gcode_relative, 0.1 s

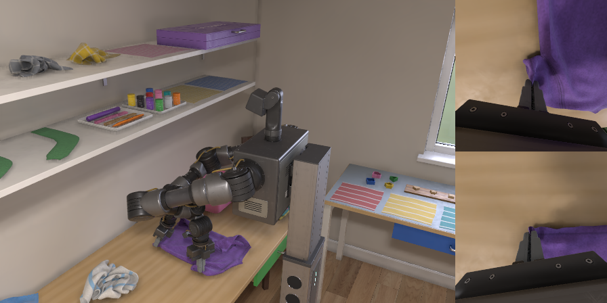R 538 130 20, 41 9 -91, 17 -98 -2, 3. L 261 197 28, 0 0 -100, -43 -90 0, 3. Base. Camera -473 1421 1152, 42 -82 -38, -89 -46 2

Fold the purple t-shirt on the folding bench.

T1 G91 G1 X0.3 Y-2.3 Z5.5 A1.2 B0.5 C0.0 S0.7
T2 G91 G1 X-1.1 Y-3.5 Z10.8 A0.3 B-0.2 C1.2 S1.3
